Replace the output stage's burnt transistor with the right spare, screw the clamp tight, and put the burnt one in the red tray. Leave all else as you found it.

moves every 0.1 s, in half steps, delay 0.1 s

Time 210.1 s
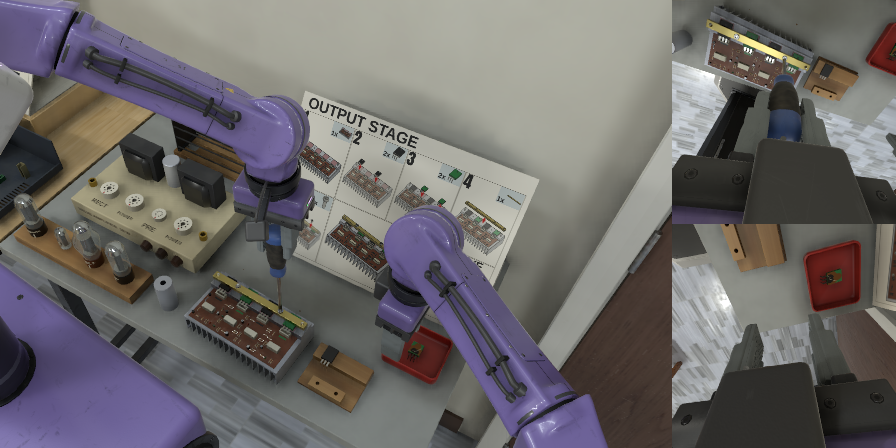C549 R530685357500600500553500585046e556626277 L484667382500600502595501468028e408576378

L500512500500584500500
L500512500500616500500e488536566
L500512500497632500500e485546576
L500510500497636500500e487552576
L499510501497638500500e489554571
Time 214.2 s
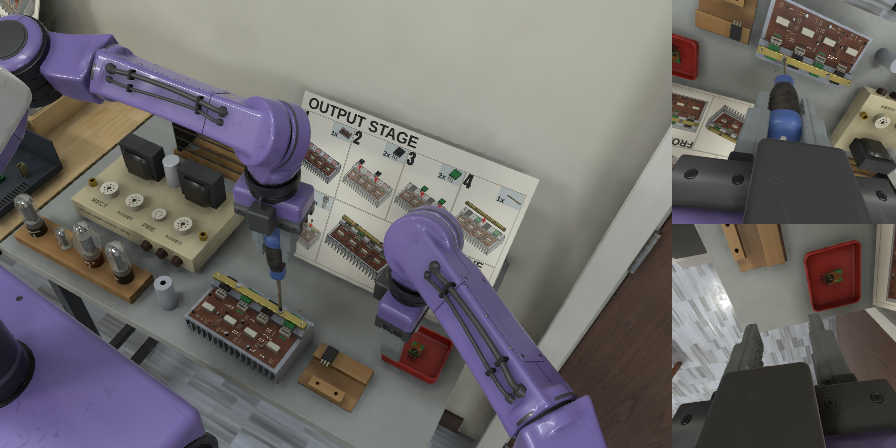C549 R530684357500600500553500585046e556627277 L485668382500600498407501537028e406610411

L500508503500524500500
L499508501500548500500e505528510
L499508501500568500500e505538513
L500508503500576500500
L500508503500578500500
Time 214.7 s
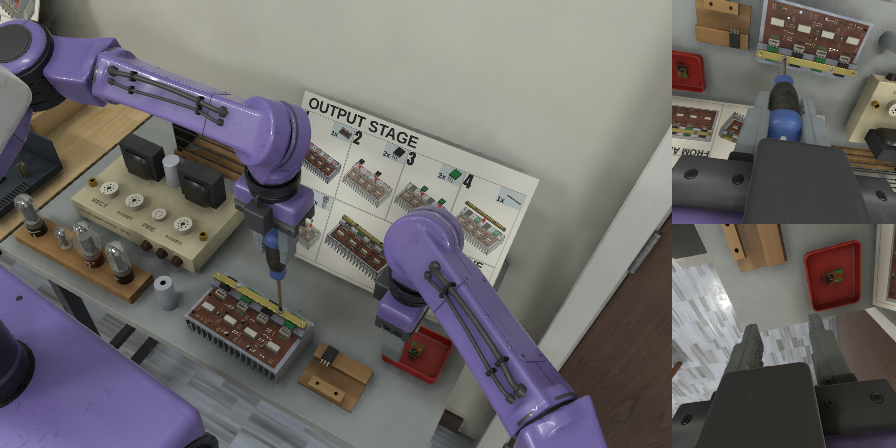C549 R530684357500600500553500585046e556626277 L485668382500600498416501555028e406613412

L500508503500574500500
L499508501500554500500
L499508501500532500500
hold
hold
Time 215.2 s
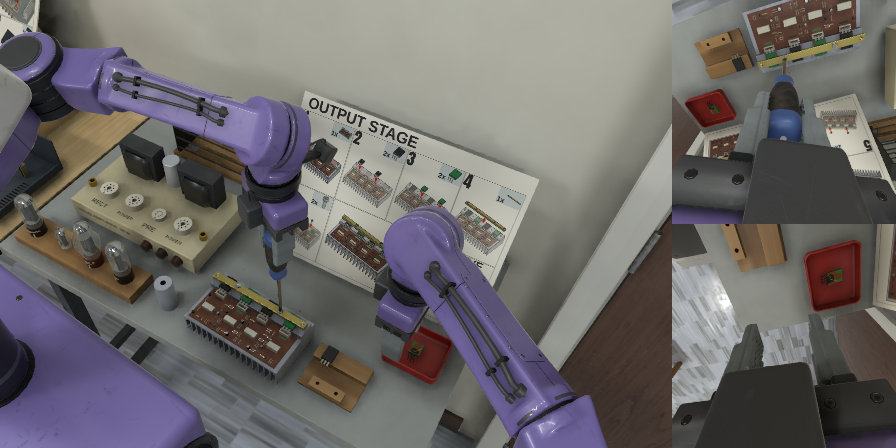C549 R530684357500600500553500585046e556626277 L485668382499600499447501585028e407618413

hold
hold
L501508501499524501500e504522504
L501508501500548500500e506532505
L501508501500568500500e507540507
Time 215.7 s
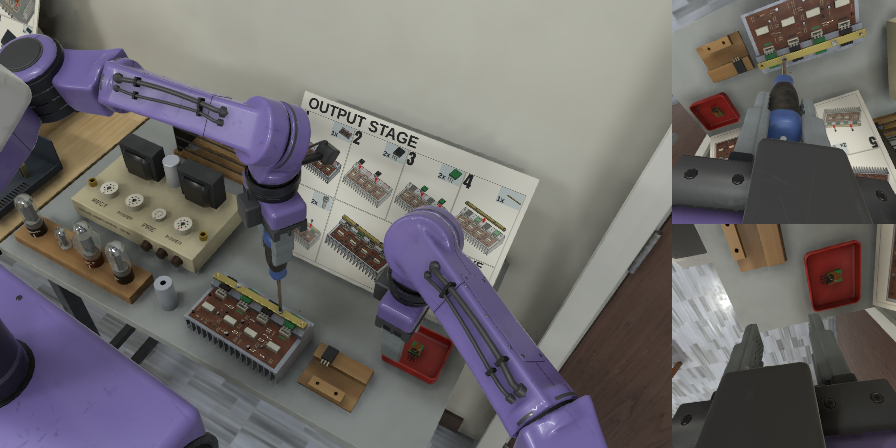C549 R530684357500600500553500585046e556626277 L485668382498600499454501589028e407618413

L499508501499576499500
L499508501499578499500
L499508501499574499500
L500508500500554500500
L500508500500532500500
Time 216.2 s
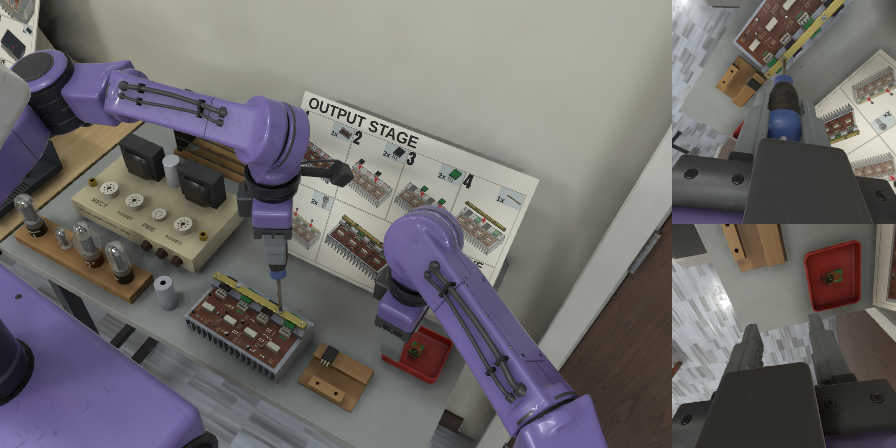C549 R530684357500600500553500585046e556626277 L485668381498600499502501600028e408624414

hold
hold
hold
hold
L501508501499524501500e504522501
L501508501499548501500e507534501
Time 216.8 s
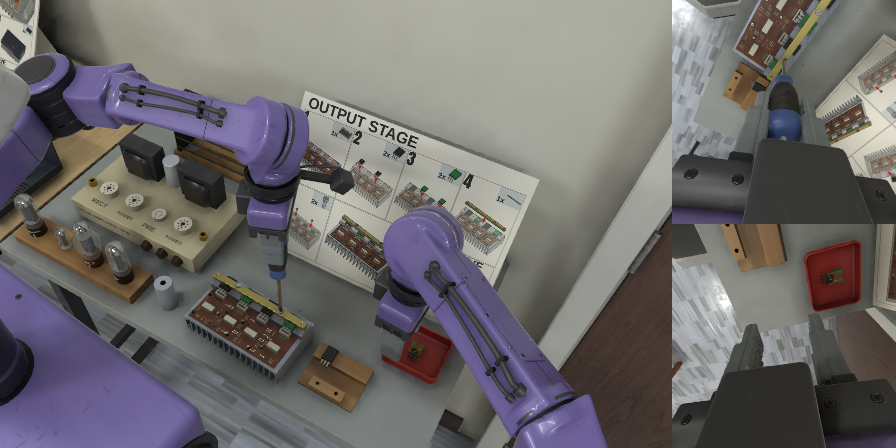C549 R530684357500600500553500585046e556626277 L485668381498600500512500599028e408626414

L501508501499568501500
L499508501499576499500
L499508501499578499500
L499508501499574499500
L501508501499554499500
